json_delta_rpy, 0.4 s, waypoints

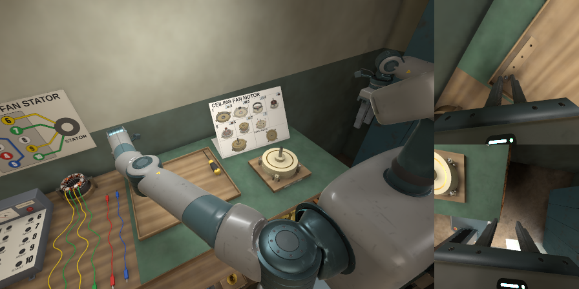R 398 -469 223, 0 0 -100, 0 -100 0, 52. L 796 504 30, 4 1 -100, -71 -70 -4, 22. Base. Camera -31 391 775, 72 -29 -63, -43 -90 -8

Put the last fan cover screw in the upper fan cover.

{"right": {"position": {"x": 0.1, "y": 0.1, "z": 0.0}}, "left": {"position": {"x": 0.6, "y": -0.5, "z": -0.1}, "grip": 0.04}, "base": {"forward": 0.0, "left": 0.1, "turn_left": 0.0}}
